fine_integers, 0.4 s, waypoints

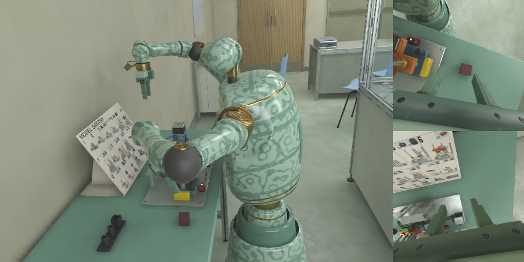R 544 -239 298, 1 1 -100, 1 -100 -1, 50. L 304 286 130, -38 -5 -92, -11 99 -1, 58. Base. Camera 51 1217 704, 17 -91 -37, -99 -15 -8
54419,-23912,29818,-31338,-170,-87,4983,30447,28566,12978,1433,-27428,444,5850,0,0,0

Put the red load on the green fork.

54420,-23939,29800,-31344,-170,-83,4983,29860,31534,4615,1735,-27158,429,5850,2,-1,-1
